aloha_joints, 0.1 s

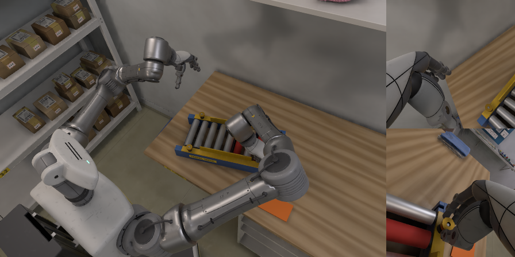R joints 102 61 -110 98 -97 92 -41, 586 -318 99, -1 0 -100, 9 -100 0, 18, tips 16 32 134, 27 67 135, 6 66 134, -11 46 60. L joints 82 37 -39 111 59 -116 72, 640 69 348, 0 0 -100, -100 0 0, 104, tips 9 10 133, 25 -112 135, 7 -113 135, -11 -113 131. Torso joints 629. Base. Camera 59 -505 1103, 41 43 -80, 59 -80 -12
[1.433, 0.641, -0.674, 1.933, 1.036, -2.017, 1.256, 1.00, 0.009, 0.010, 0.133, 0.025, -0.112, 0.135, 0.007, -0.113, 0.135, -0.011, -0.113, 0.131, 1.779, 1.058, -1.911, 1.705, -1.696, 1.602, -0.722, 0.18, 0.016, 0.032, 0.134, 0.027, 0.067, 0.135, 0.006, 0.066, 0.134, -0.011, 0.046, 0.060, 0.629, 0.000, 0.000, 0.000]

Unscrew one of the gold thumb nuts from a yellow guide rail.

[1.434, 0.640, -0.676, 1.931, 1.035, -2.016, 1.255, 1.00, 0.009, 0.010, 0.133, 0.025, -0.112, 0.135, 0.007, -0.113, 0.135, -0.011, -0.113, 0.131, 1.797, 1.139, -1.911, 1.844, -1.864, 1.461, -0.949, 0.03, 0.017, 0.060, 0.123, 0.024, 0.052, 0.129, 0.006, 0.054, 0.129, -0.011, 0.045, 0.061, 0.629, 0.000, 0.000, 0.000]
